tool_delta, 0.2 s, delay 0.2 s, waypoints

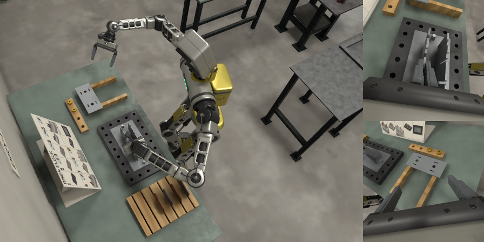R -282 1498 1250, -27 64 -72, -94 0 34, 108. L -93 1586 790, -37 71 60, 85 0 53, 5. Base. Camera 1658, 10 86 51, 99 -12 0

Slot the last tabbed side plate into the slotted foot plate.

R500500500500500500500 L500500499500500500512 B500500500
